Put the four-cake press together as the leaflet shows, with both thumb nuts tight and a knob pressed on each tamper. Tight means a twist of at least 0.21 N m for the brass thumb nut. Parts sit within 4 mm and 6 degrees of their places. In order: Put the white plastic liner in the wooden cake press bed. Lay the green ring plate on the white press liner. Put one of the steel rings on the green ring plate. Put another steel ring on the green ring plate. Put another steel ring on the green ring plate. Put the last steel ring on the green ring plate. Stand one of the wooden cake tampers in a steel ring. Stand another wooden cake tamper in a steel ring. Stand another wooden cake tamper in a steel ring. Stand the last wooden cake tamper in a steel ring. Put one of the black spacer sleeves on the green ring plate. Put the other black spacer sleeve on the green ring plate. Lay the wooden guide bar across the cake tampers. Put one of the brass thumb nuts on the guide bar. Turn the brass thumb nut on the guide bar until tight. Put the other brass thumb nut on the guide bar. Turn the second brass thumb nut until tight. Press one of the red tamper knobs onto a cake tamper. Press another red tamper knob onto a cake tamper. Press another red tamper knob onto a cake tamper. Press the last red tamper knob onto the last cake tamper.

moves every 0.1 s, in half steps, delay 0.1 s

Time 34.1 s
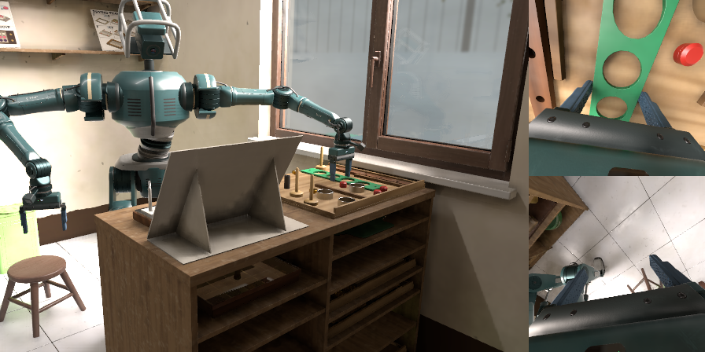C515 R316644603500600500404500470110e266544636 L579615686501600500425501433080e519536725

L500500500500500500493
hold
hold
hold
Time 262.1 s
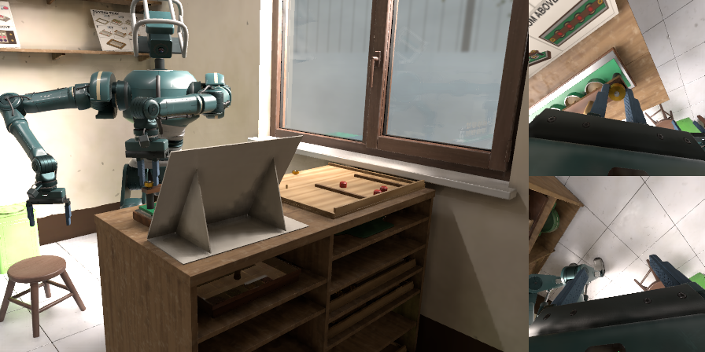C515 R313644618500600500401500485110e269544658 L420588556501600501400501504027e457533621

hold
hold
hold
hold
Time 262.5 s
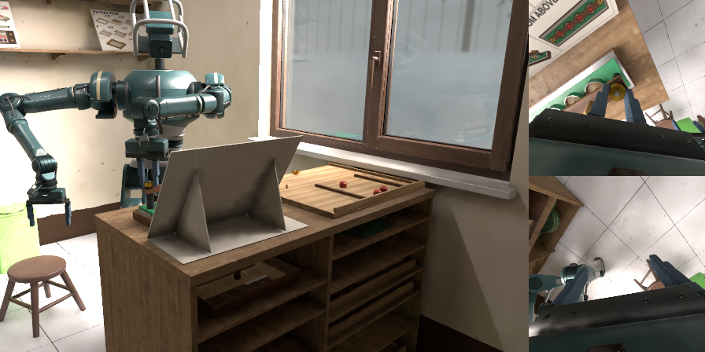C515 R313644618500600500401500485110e269544658 L420588556501600501400501504027e457533621

hold
L500500500500508500500
L500500500500536500500
L500500500500564500500
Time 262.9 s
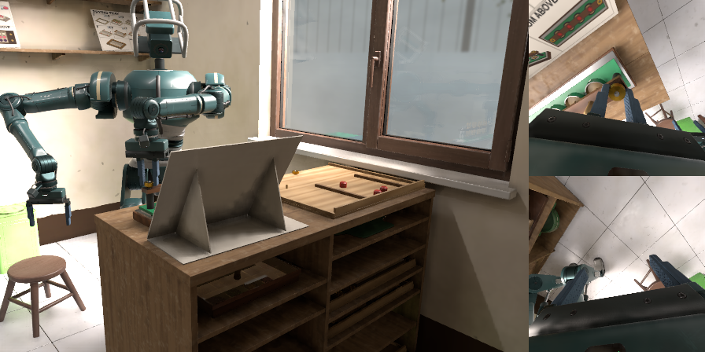C515 R313644618500600500401500485110e269544658 L420588556501600501400501509027e457533621

L500500500500578500500
L500500500500580500500
L500500500500580500500
L500500500500580500500
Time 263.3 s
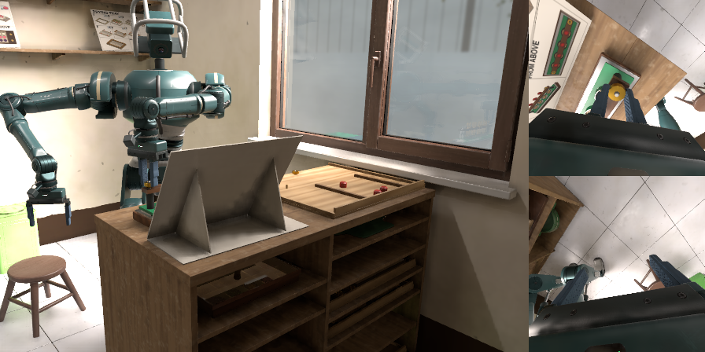C515 R313644618500600500401500485110e269544658 L420588556502600500421501562027e457533621

L500500500500580500500
L500500500500580500500
L500500500500580500500
L500500500500580500500
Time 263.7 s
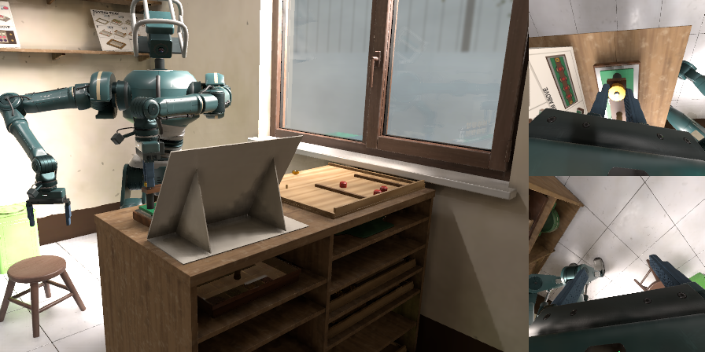C515 R313644618500600500401500485110e269544658 L420588556501600499470501595027e458533621

L500500500500580500500
L500500500500580500500
L500500500500580500500
L500500500500580500500
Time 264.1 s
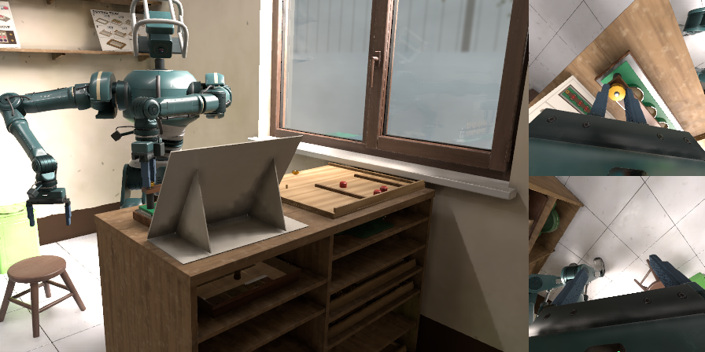C515 R313644618500600500401500485110e269544658 L420588555501600499528501596027e459533621

L501500501500580500500
L501500501500580500500
L500500500501580499500
L500500500501580499500
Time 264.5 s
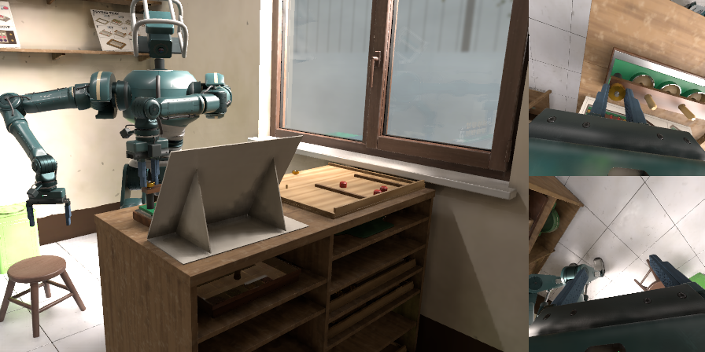C515 R313644618500600500401500485110e269544658 L420588555500600499577501563027e459533621

L500500500500582500500
L500500500500582500500
L500500500500572500500
L500500500500542500500
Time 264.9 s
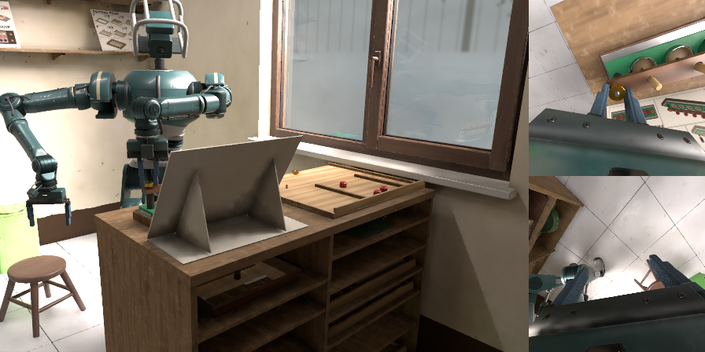C515 R313644618500600500401500485110e269544658 L419588556499600499600501508027e459533621

L500500500500514500500
hold
hold
L500500500500500500515
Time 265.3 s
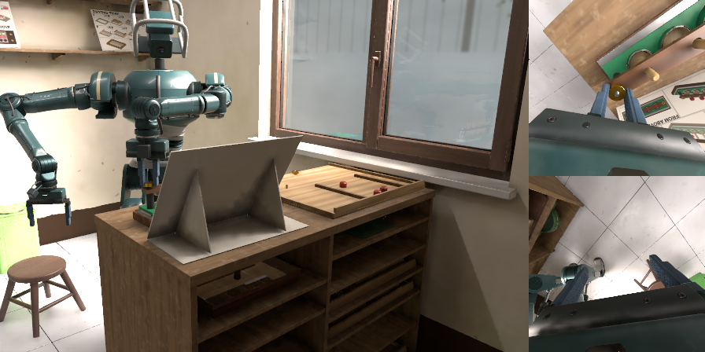C515 R313644618500600500401500485110e269544658 L419588556499600499600501496027e459533621

hold
hold
hold
hold
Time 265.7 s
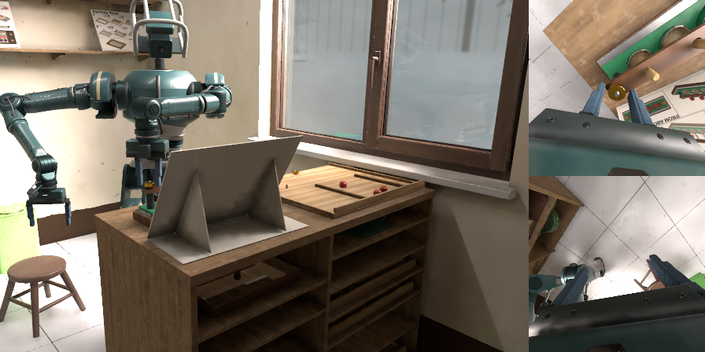C515 R313644618500600500401500485110e269544658 L419588556499600499600501496042e459533621

hold
hold
hold
hold
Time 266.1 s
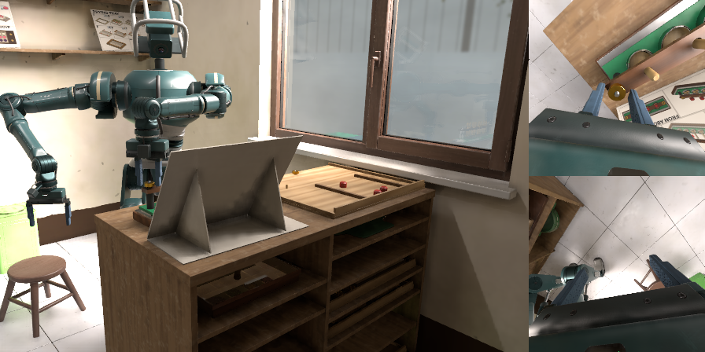C515 R313644618500600500401500485110e269544658 L419588556499600499600501496042e459533621

hold
hold
hold
hold
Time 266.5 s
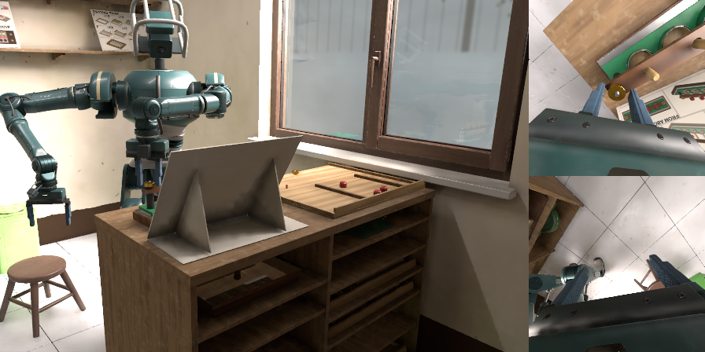C515 R313644618500600500401500485110e269544658 L419588556499600499600501496042e459533621

hold
L500500500500494500500
L500500500500472500500
L500500500500450500500
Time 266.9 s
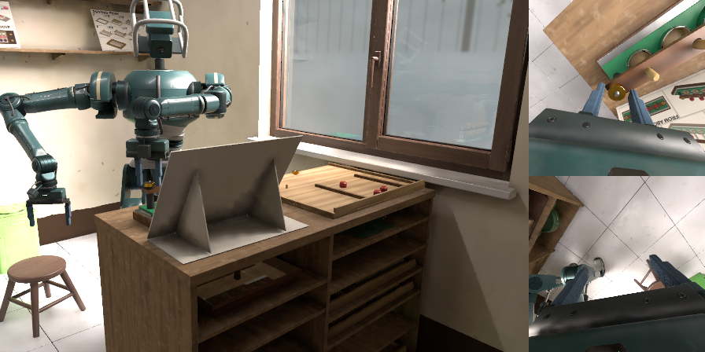C515 R313644618500600500401500485110e269544658 L419588556499600499600501501042e459533621

L500500500500440500500
L500500500500438500500
L500500500500438500500
L500500500500438500500
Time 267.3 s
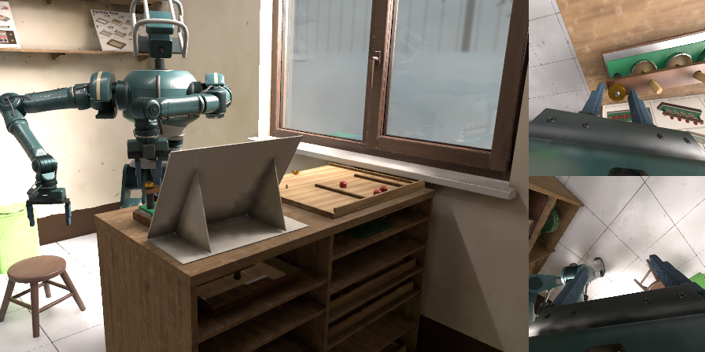C515 R313644618500600500401500485110e269544658 L419588555500600499590501544042e459533621

L500500500500438500500
L500500500500438500500
L500500500500438500500
L500500500500438500500
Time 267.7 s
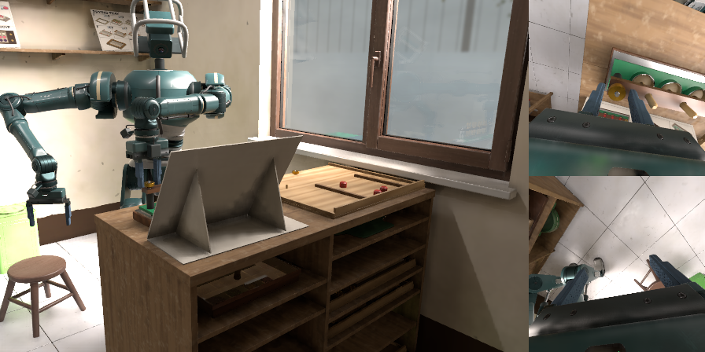C515 R313644618500600500401500485110e269544658 L420588555500600499561501579042e458533621

L500500500500438500500
L500500500500438500500
L500500500500438500500
L499500501500438500500
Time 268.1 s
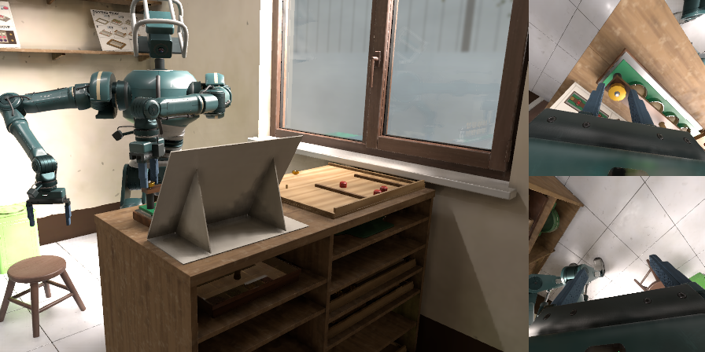C515 R313644618500600500401500485110e269544658 L420588555501600499524501597042e458533621

L499500501500438500500
L500500500500438500500
L500500500500438500500
L500500500500438500500
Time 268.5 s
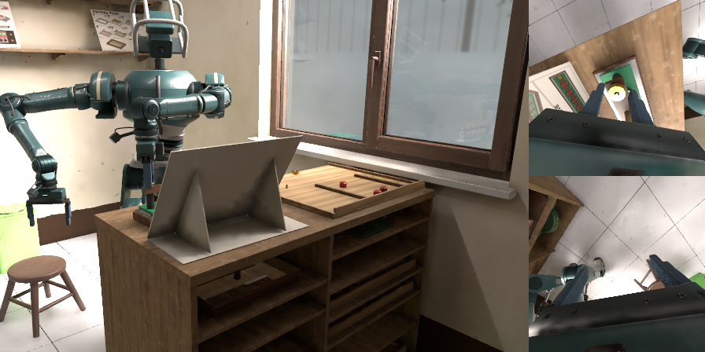C515 R313644618500600500401500485110e269544658 L420588555501600500478500598042e457533621

L501500501499438499500
L501500501499438499500
L501500499500438500500
L500500500500438500500
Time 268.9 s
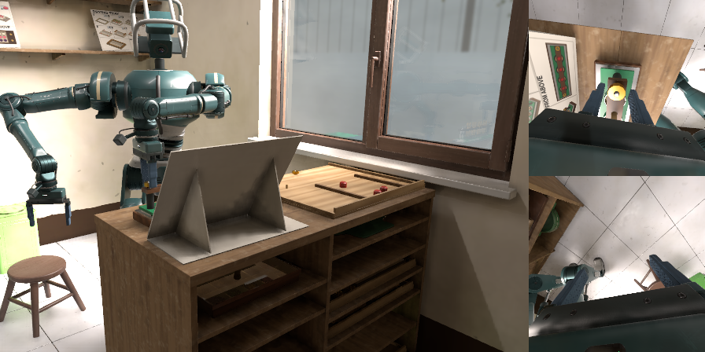C515 R313644618500600500401500485110e269544658 L420588556502600500436501577042e457533621

L500500500500440500500
L500500500500440500500
L499500499500438500500
L499500499500438500500
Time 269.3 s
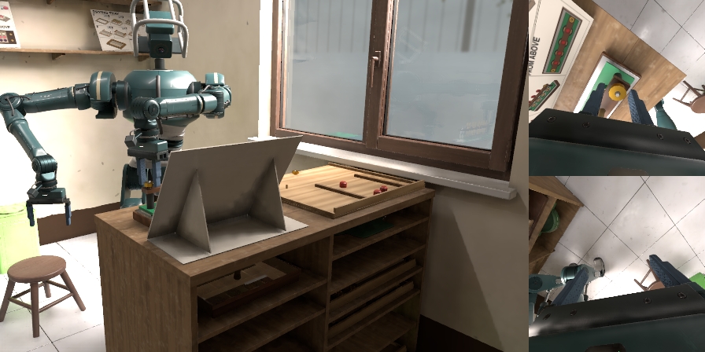C515 R313644618500600500401500485110e269544658 L420588556501600501409501541042e457533621

L500500500500444500500
L500500500500466500500
hold
hold
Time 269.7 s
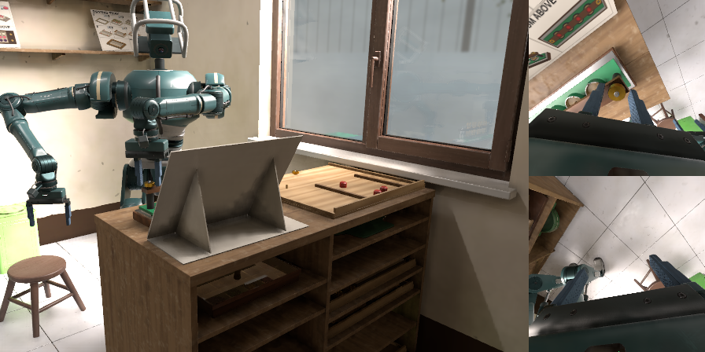C515 R313644618500600500401500485110e269544658 L420588556501600501400501504042e456533621

L501500501
hold
hold
hold
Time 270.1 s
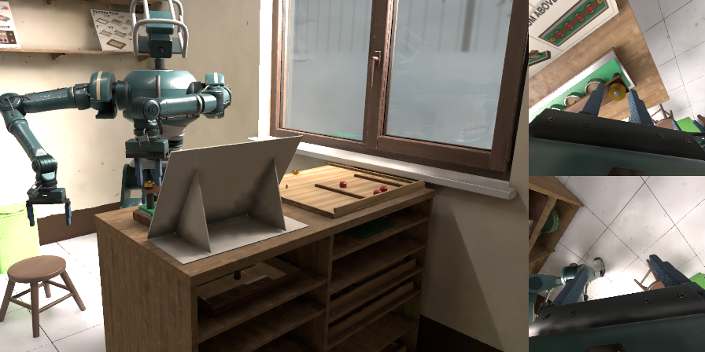C515 R313644618500600500401500485110e269544658 L420588556501600501400501504042e456533621

L500500500500500500497
hold
L500500500500500500497
L500500500500500500497
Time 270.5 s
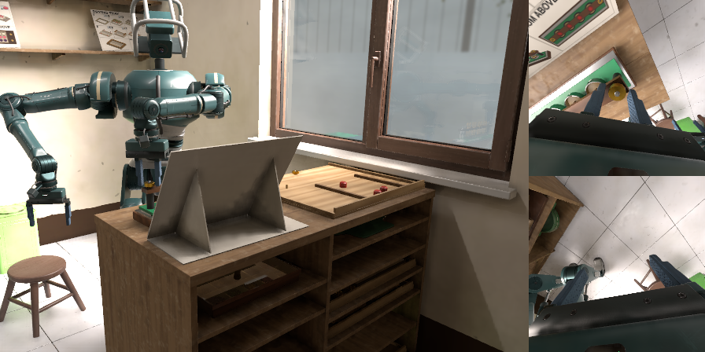C515 R313644618500600500401500485110e269544658 L420588556501600501400501504038e456533621

L500500500500500500497
L500500500500500500497
L500500500500500500497
L500500500500500500497
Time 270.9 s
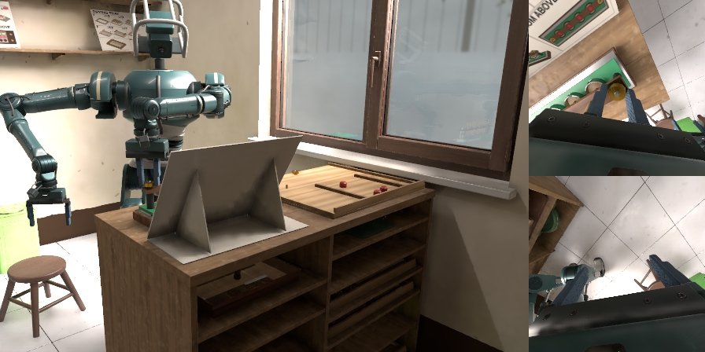C515 R313644618500600500401500485110e269544658 L420588556501600501400501504033e456533621

L500500500500500500497
L500500500500500500497
L500500500500500500497
L500500500500500500497
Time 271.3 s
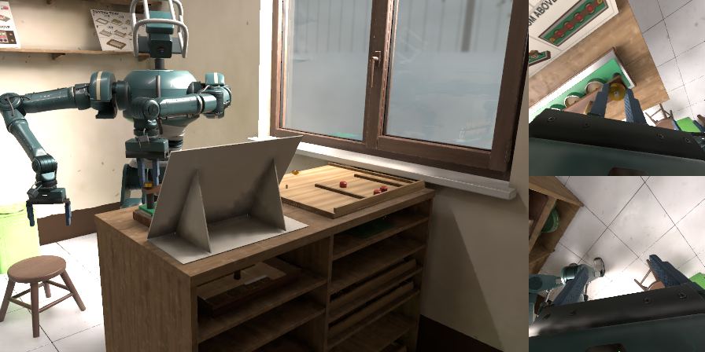C515 R313644618500600500401500485110e269544658 L420588556501600501400501504028e456533621

hold
L500500500500500500497
hold
hold
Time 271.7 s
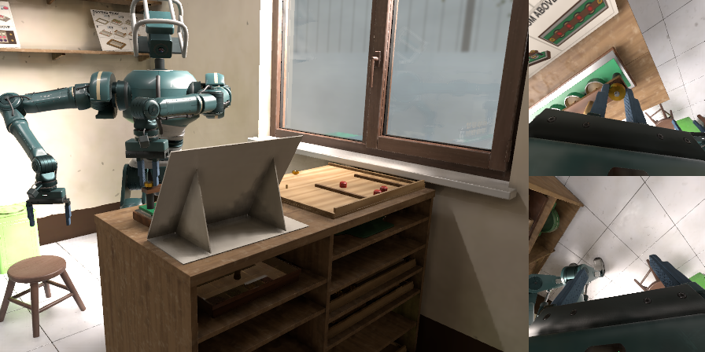C515 R313644618500600500401500485110e269544658 L420588556501600501400501504027e456533621

hold
hold
hold
hold
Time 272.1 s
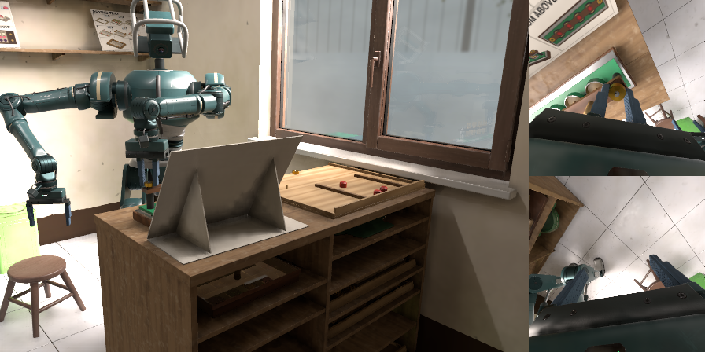C515 R313644618500600500401500485110e269544658 L420588556501600501400501504027e456533621

hold
hold
hold
hold
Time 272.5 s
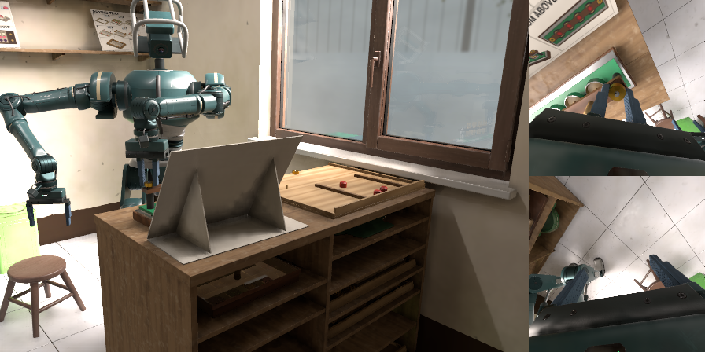C515 R313644618500600500401500485110e269544658 L420588556501600501400501504027e456533621

hold
hold
hold
hold
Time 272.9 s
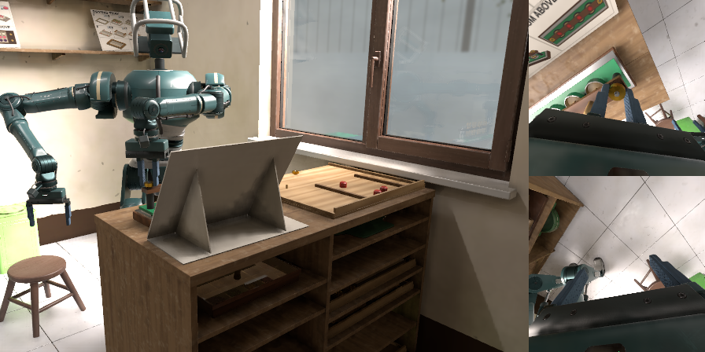C515 R313644618500600500401500485110e269544658 L420588556501600501400501504027e456533621

hold
hold
hold
hold
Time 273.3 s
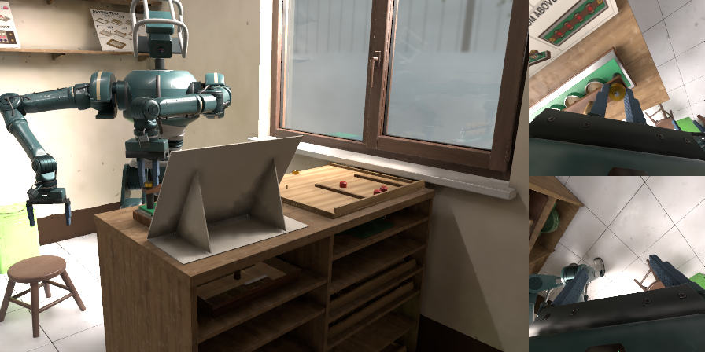C515 R313644618500600500401500485110e269544658 L420588556501600501400501504027e456533621

L500500500500506500500
L500500500500536500500
L500500500500566500500
L500500500500578500500
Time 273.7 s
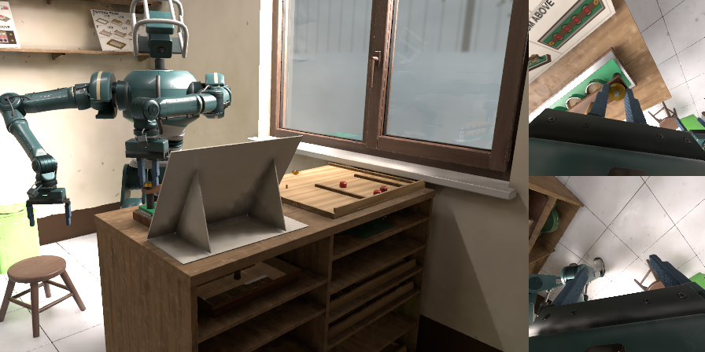C515 R313644618500600500401500485110e269544658 L420588556501600501402501522027e456533621

L500500500500580500500
L500500500500580500500
L500500500500580500500
L500500500500580500500
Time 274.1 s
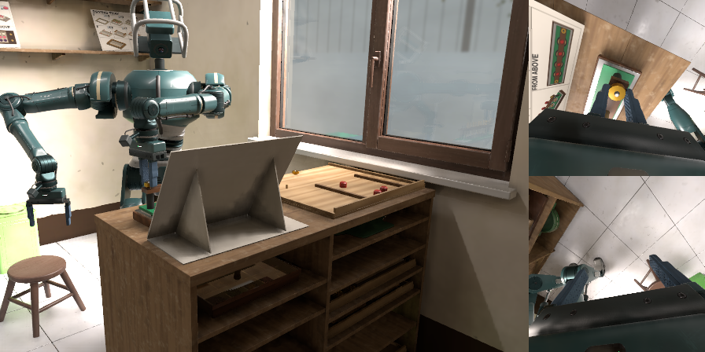C515 R313644618500600500401500485110e269544658 L420588556502600500426501567027e457533621

L500500500500580500500
L500500500500580500500
L500500500500580500500
L500500500500580500500
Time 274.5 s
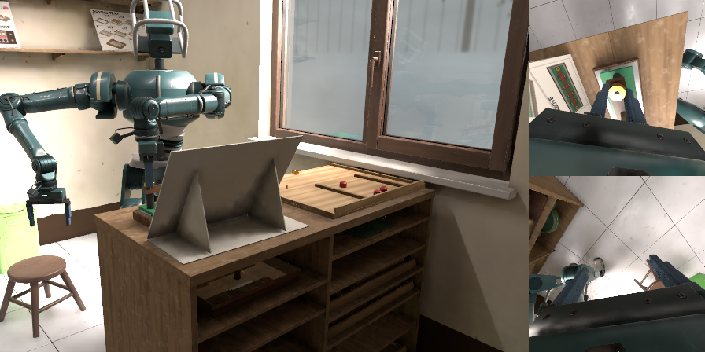C515 R313644618500600500401500485110e269544658 L420588556502600499477501597027e458533621

L500500500500580500500
L500500500500580500500
L500500500500580500500
L500500500500580500500
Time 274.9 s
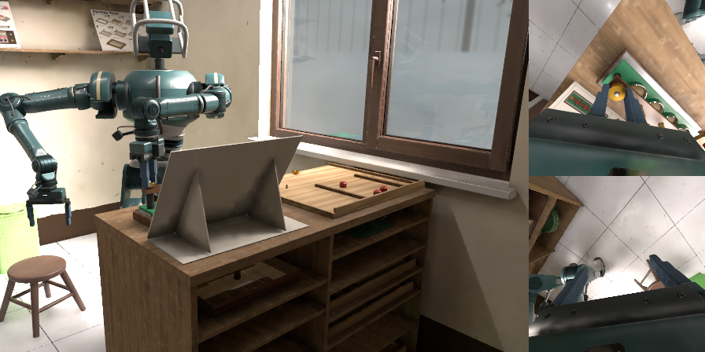C515 R313644618500600500401500485110e269544658 L420588555501600499536501593027e458533621

L500500500500580500500
L500500500500580500500
L500500500500580500500
L500500500500580500500
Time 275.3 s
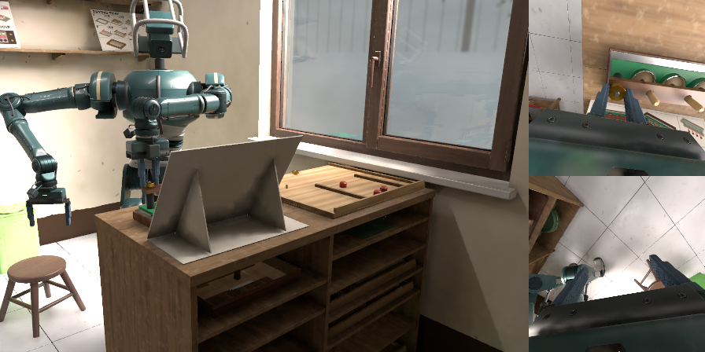C515 R313644618500600500401500485110e269544658 L420588555500600498586501551027e459533621

L500500500501580499500
L500500500501574499500
L500500500500544500500
hold
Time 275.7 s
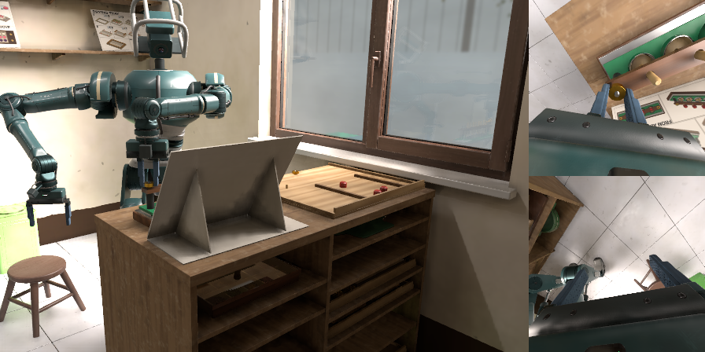C515 R313644618500600500401500485110e269544658 L419588556500600499600501503027e459533621

L500500500500502500500
hold
hold
L500500500500500500515
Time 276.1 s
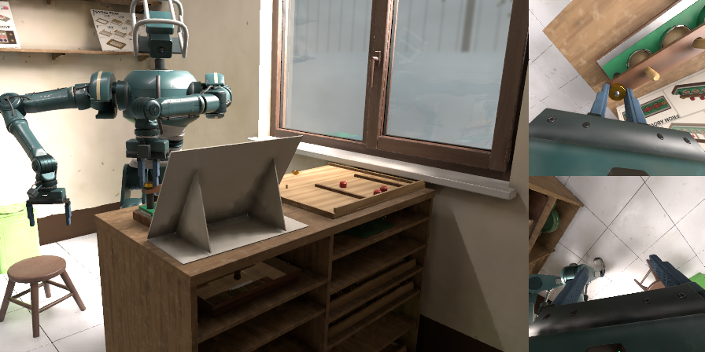C515 R313644618500600500401500485110e269544658 L419588556499600499600501496027e459533621

hold
hold
hold
hold
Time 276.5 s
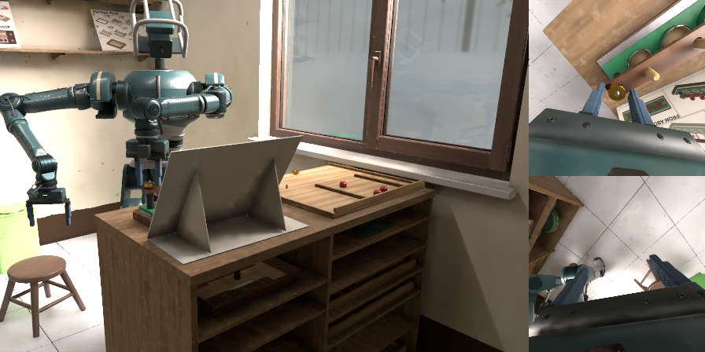C515 R313644618500600500401500485110e269544658 L419588556499600499600501496042e459533621

hold
hold
hold
hold
